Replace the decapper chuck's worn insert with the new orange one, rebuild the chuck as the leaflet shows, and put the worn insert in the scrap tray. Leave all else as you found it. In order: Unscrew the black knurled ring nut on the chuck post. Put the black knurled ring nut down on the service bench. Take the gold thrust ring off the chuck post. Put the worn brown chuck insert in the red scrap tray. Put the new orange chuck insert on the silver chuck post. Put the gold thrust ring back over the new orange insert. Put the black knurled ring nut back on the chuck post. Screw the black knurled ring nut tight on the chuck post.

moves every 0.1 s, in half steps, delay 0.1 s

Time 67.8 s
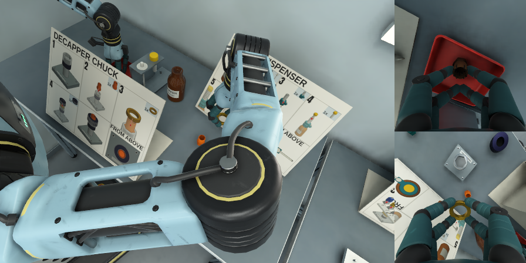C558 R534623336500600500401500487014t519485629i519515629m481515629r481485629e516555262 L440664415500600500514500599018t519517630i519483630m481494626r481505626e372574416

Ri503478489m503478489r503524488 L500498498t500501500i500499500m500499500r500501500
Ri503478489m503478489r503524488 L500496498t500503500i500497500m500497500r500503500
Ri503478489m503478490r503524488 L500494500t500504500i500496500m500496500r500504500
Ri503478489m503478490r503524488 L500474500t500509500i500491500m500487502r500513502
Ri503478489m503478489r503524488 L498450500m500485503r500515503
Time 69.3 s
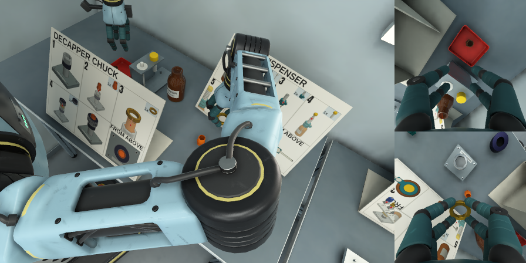C558 R534623336500600500401500487014t519485629i519515629m481515630r481485629e516555262 L452623404499600500488500599038t519527631i519473631m481473631r481527631e377558414

Ri503478489m503478489r503523488 L527486475498482498500
Ri503478489m503478489r503523488
Ri503478489m503477489r503523488 L503498494
Ri503478489m503477489r503523488 L498500498500498500500
Ri503478489m503477489r503523488
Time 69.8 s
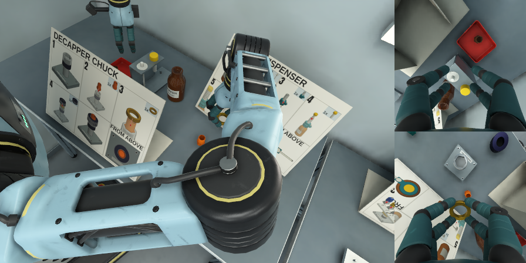C558 R534623336500600500401500487014t519485629i519515629m481515630r481485629e516555262 L456621401500600500479500598038t519527631i519473631m481473631r481527631e380557413

Ri503478489m503477489r503523488
Ri503478489m503477489r503523488
Ri503478489m503477489r503523488 B501498499
Ri503478489m503477489r503523488 B504490491
Ri503478489m503477489r503523488 L500498498 B509477480
Ri503478489m503477489r503523488 B515463467
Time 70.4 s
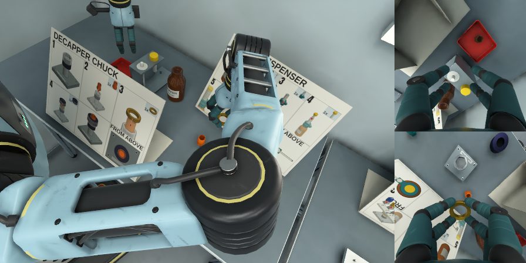C558 R535622333501600500401501489014t519485629i519515629m481515630r481485629e519555257 L459622400500600499480501598038t519527631i519473631m481473631r481527631e388557412

Ri503478489m503477489r503523488 B519452458
Ri503478489m503477489r503523488 B521445452
Ri503478489m503477489r503523488 B522442451
Ri503478489m503477489r503523488 B521445453
Ri503478489m503477489r503523488 B518454459
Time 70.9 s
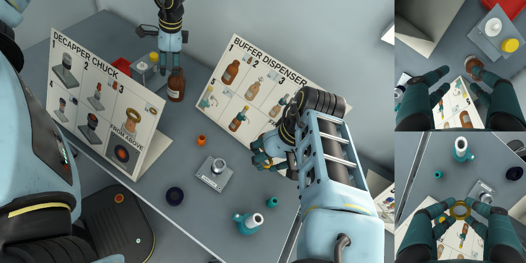C558 R566623296500600500400500505014t519485629i519515629m481515630r481485629e537555223 L501621374500600500496500600038t519527631i519473631m481473631r481527631e432557398

Ri503478489m503477489r503523488 B513466469
Ri503478489m503477489r503523488 B508480482
Ri503478489m504477489r503523488
Ri503478489m504477489r503523488
Ri503478489m504477489r503523488
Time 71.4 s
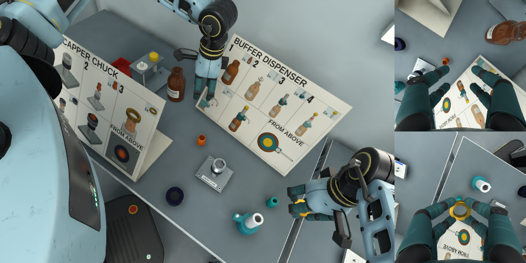C558 R577623277500600500401500512014t519485629i519515629m481515630r481485629e542554211 L518621360500600500504500600038t519527631i519473631m481473631r481527631e447557391

Ri503478489m504477489r503523488
Ri504478489m504477489r503523488
Ri504478489m504477489r503523488
Ri504478489m504477489r503523488
Ri504478489m504477489r503523488
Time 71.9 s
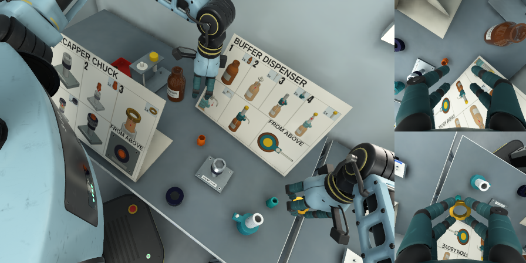C558 R577623278500600500401500512014t519485629i519515629m481515630r481485629e542555211 L518621360500600500504500600038t519527631i519473631m481473631r481527631e448557391

Ri504478489m504477489r503523488
Ri504478489m504477489r503523488
Ri504478489m504477489r503523488
Ri504478489m504477489r504523488
Ri504478489m504477489r504523488 L498500498
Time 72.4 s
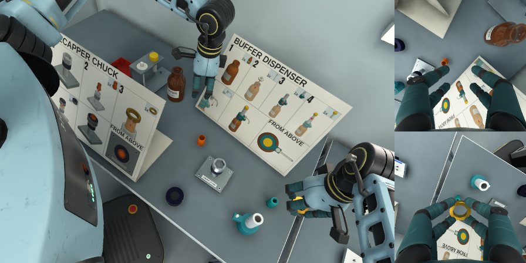C558 R577623278500600500401500512014t519485629i519515629m481515630r481485629e542555211 L518621361500600500503500600038t519527631i519473631m481473631r481527631e448557391

Ri504478489m504477489r504523488 L505514487500496500500
Ri504478489m504477489r504523488 L514530472500490500500
Ri504478489m504477489r504523488 L529556453500484500500
Ri504478489m504477489r504523489 L542576439500480500500
Ri504478489m504477489r504523489 L546592431500478498500
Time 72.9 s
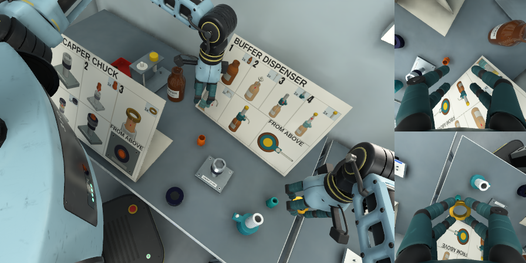C558 R577623278500600500401500512014t519485629i519515629m481515630r481485629e542555211 L521627356499600500498500600038t519527631i519473631m481473631r481527631e455559388

Ri504478489m504477489r504523488 L541600433500478498500
Ri504478489m504477489r504523488 L531602443500482498500
Ri504478489m504477489r504523488 L522602457498486498500
Ri504478489m504477489r504523489 L511588474498490498500
Ri504478489m504477489r504523489 L505568487
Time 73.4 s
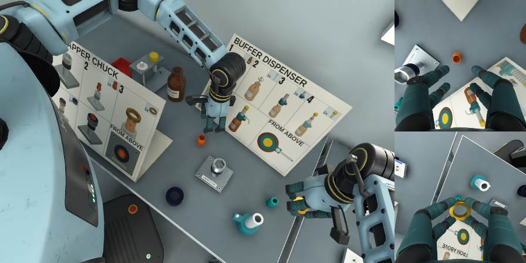C558 R577623278500600500401500512014t519485629i519515629m481515630r481485629e542555211 L529648344499600500484500599038t519527631i519473631m481473631r481527631e468568381

Ri504478489m504477489r504523489 L499540494
Ri504478489m504477489r504523488
Ri504478489m504477489r504523488 L496506499
Ri504478489m504477489r504523489
Ri504478489m504477489r504523489
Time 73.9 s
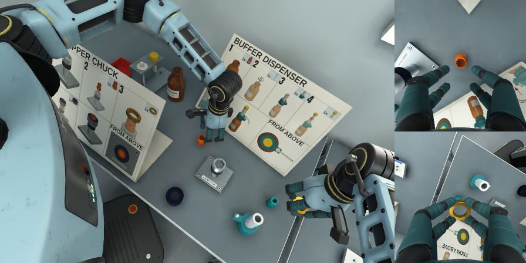C558 R577623278500600500401500512014t519485629i519515629m481515630r481485629e542555211 L530655343500600500483500598038t519527631i519473631m481473631r481527631e469571381

Ri504478489m504477489r504523489
Ri504478489m504477489r504523489
Ri504478489m504477489r504523489
Ri504478489m504477489r504523489
Ri504478489m504477489r504523489
Ri504478489m504477489r504523489
Ri504478489m504477489r504523489
Ri504478489m504477489r504523489
Ri504478489m504477489r504523489
Ri504478489m504477488r504523488
Ri504478489m504477488r504523488 L498506502
Ri504478489m504477489r504523489 L498518502
Ri504478489m504477489r504523489 L498530502
Ri504478489m504477489r504523488 L498538500e512516490
Ri504478489m504477489r504523488 L496540499
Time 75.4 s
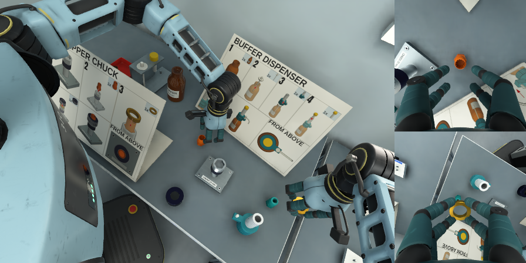C558 R577623278500600500401500512014t519485629i519515629m481515630r481485629e542555211 L530658344500600500482500598038t519527631i519473631m481473631r481527631e470573380

Ri504478489m504477489r504523489 L496536499
Ri504478489m504477489r504523489 L496528499
Ri504478489m504477489r504523489
Ri504478489m504477489r504523488 L498508500
Ri504478489m504477489r504523488
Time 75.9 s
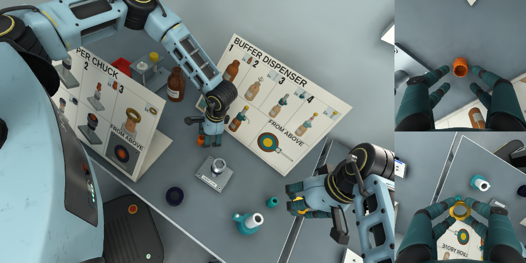C558 R577623278500600500401500512014t519485629i519515629m481515630r481485629e542555211 L529665343500600499483500598038t519527631i519473631m481473631r481527631e471575379

Ri504478489m504477489r504523489
Ri504478489m504477489r504523489
Ri504478489m504477489r504523489 Lt500494500i500506500m500505500r500495500
Ri504478489m504477489r504523489 L498498500500498500500t500487500i500513500m500512500r500488500
Ri504478489m504477489r504523489 L498500500500496500500r500488500
Ri504478489m504477489r504523489 L498500500500498500500t500497499i500505499m500503499r500496499
